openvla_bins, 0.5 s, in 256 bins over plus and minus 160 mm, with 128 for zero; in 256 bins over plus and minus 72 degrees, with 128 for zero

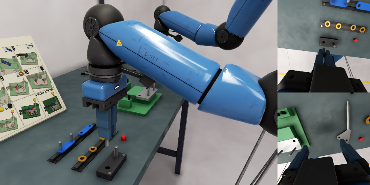R 98 -132 1027, -3 93 37, 42 -33 84, 94. L -70 85 481, -3 93 37, 43 -33 84, 9. Base. Camera 379, 3 -93 -37

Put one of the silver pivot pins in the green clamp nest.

128 128 128 128 128 128 255 128 125 127 128 128 128 18 128 128 128
